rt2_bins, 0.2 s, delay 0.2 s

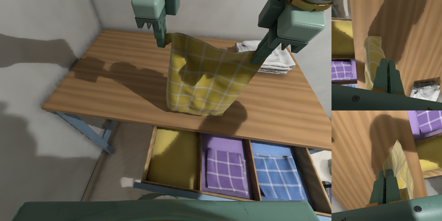R 444 -214 1080, 21 -3 -98, -93 29 -21, 2. L 512 9 1081, 19 -10 -98, 93 -29 21, 2. Base. Head 0 57. Camera 172 0 1275, 54 0 -84, 0 -100 0

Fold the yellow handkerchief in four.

0 128 124 136 128 128 128 255 130 131 135 128 128 128 255 128 128 128 128 128
